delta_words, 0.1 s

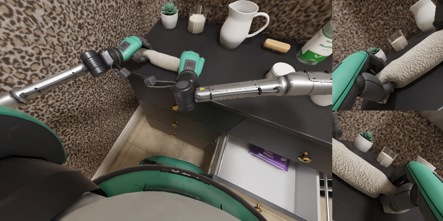R 60 370 372, 7 82 57, 22 -57 79, 9, tips 17 35 125, 21 59 125, 4 58 125, -13 59 122, -28 56 110. L -90 370 442, 41 81 43, -47 59 -65, 6, tips 17 -40 122, 21 -63 125, 4 -60 124, -12 -58 122, -27 -60 110. Base. Head 14 55. Camera 1249, -3 90 44, 100 4 0

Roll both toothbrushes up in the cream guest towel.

R down 1 away 1 tipnear 5 tipleft 2 close 9t500515495i499492497m500498498r500497499l500500500 L away 1 tipnear 6 tipleft 2 close 6t501481491i499514495m500504498r500499500l500500500 B500500500 E499499
